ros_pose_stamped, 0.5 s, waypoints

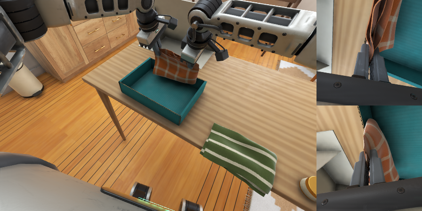R 567 31 142, 37 3 -93, -89 29 -35, 4. L 614 175 141, 31 -16 -94, -89 29 -34, 5. Base. Head 17 53. Camera 111 22 461, 58 18 -80, 29 -96 0
right_pose: {position: {x: 0.5671, y: 0.0309, z: 0.1417}, orientation: {x: -0.587, y: 0.787, z: -0.101, w: 0.161}}
right_gripper: {position: 0.0044}
left_pose: {position: {x: 0.6141, y: 0.1746, z: 0.1409}, orientation: {x: -0.575, y: 0.799, z: -0.158, w: 0.080}}
left_gripper: {position: 0.0045}
base: {forward: 0.0000, left: 0.0000, turn_left: 0.000}
head: {pan: 0.299, tilt: 0.921}

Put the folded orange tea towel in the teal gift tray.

right_pose: {position: {x: 0.4976, y: 0.0531, z: 0.0669}, orientation: {x: -0.583, y: 0.775, z: -0.150, w: 0.193}}
right_gripper: {position: 0.0021}
left_pose: {position: {x: 0.5445, y: 0.1980, z: 0.0660}, orientation: {x: -0.566, y: 0.790, z: -0.204, w: 0.115}}
left_gripper: {position: 0.0040}
